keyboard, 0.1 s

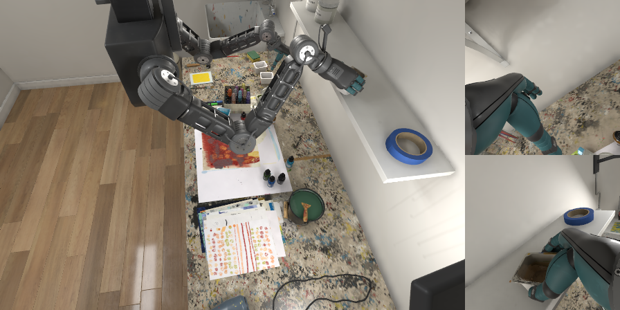R 399 546 676, 61 65 45, 59 0 -80, 56, tips 15 9 125, 21 81 125, 4 80 126, -12 80 122. L 269 824 1120, 1 100 -1, -99 1 -11, 96, tips 15 12 123, 21 -106 124, 4 -106 125, -13 -107 122. Base. Camera 1125, 0 83 56, 100 0 0

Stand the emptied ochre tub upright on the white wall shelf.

R> x16 ring 0 -1 0
